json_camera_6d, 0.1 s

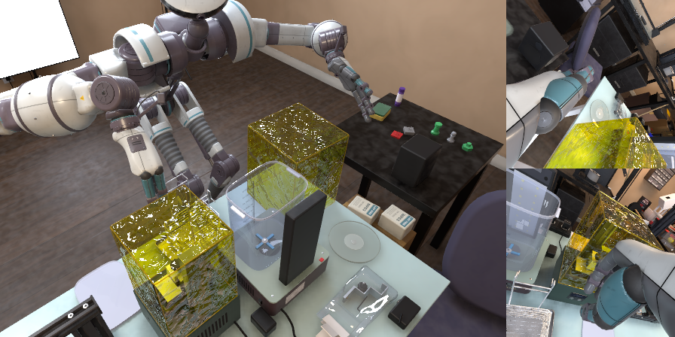R -239 60 899, 3 77 64, 42 57 -70, 17, tips 22 39 153, 30 77 154, 6 77 154. L 280 -230 1205, -47 76 -45, -82 -57 -11, 35, tips 72 -128 91, 38 -177 120, 6 -189 125. Camera 934, 1 -74 -68
{"right": {"position": [-0.239, 0.060, 0.899], "rotation": [0.906, -0.289, 0.311, 0.423, 0.570, -0.704], "gripper": 0.017, "thumb": [0.022, 0.039, 0.153], "index": [0.030, 0.077, 0.154], "middle": [0.006, 0.077, 0.154]}, "left": {"position": [0.280, -0.230, 1.205], "rotation": [0.345, -0.317, -0.884, -0.815, -0.568, -0.115], "gripper": 0.035, "thumb": [0.072, -0.128, 0.091], "index": [0.038, -0.177, 0.120], "middle": [0.006, -0.189, 0.125]}}

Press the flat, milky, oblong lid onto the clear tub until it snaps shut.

{"right": {"position": [-0.281, 0.084, 0.875], "rotation": [0.966, -0.171, 0.196, 0.260, 0.614, -0.745], "gripper": 0.018, "thumb": [0.022, 0.039, 0.153], "index": [0.030, 0.077, 0.154], "middle": [0.006, 0.077, 0.154]}, "left": {"position": [0.280, -0.230, 1.204], "rotation": [0.345, -0.317, -0.884, -0.815, -0.568, -0.115], "gripper": 0.035, "thumb": [0.072, -0.128, 0.091], "index": [0.038, -0.177, 0.119], "middle": [0.006, -0.189, 0.125]}}
